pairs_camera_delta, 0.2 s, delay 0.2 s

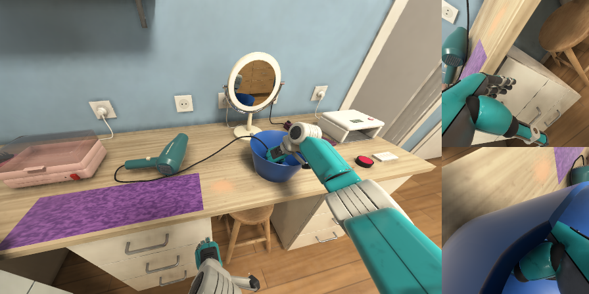R 189 64 517, 30 49 82, -95 24 20, 16, tips 11 17 82, 14 42 83, 1 44 83, -8 39 80, -18 38 72. L -17 271 346, 0 80 60, 21 59 -78, 63, tips 10 8 81, 14 -69 82, 3 -70 83, -8 -70 80, -19 -69 68. Head -12 37. Camera 408, 0 -80 -60

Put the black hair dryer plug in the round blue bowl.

R: position x=+0 y=-1 z=+0 rotation rx=-0.1 ry=+0.1 rz=+0.0 grip=+5 thumb thumb_x=+0 thumb_y=-3 thumb_z=+0 index index_x=+0 index_y=+4 index_z=+0 middle middle_x=+0 middle_y=+4 middle_z=+0 ring ring_x=+0 ring_y=+3 ring_z=+0 little little_x=+0 little_y=+2 little_z=+0 | L: rotation rx=+0.1 ry=+0.0 rz=+0.0 | head pan=+0.0 tilt=+0.2
